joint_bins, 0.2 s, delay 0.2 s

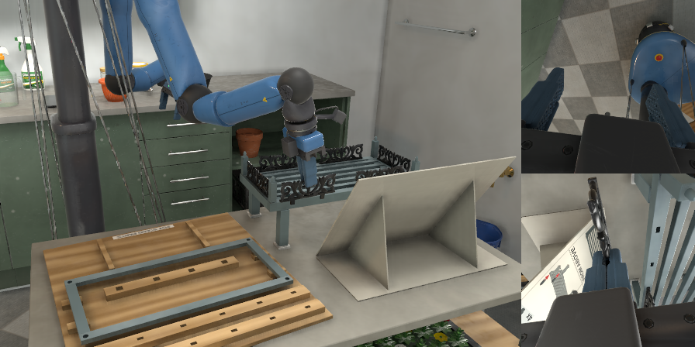R joints 65 23 90 14 -110 117, 336 -641 1064, 22 5 -97, -6 100 3, 6. L joints 35 -11 115 -14 -108 -18, 267 409 968, -21 15 -97, 34 -92 -21, 94. Torso joints 845. Base. Camera -185 -1562 1492, 37 85 -37, 92 -39 2

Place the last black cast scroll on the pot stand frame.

112 119 140 124 130 149 0 128 128 128 128 128 128 255 128 128 128 128
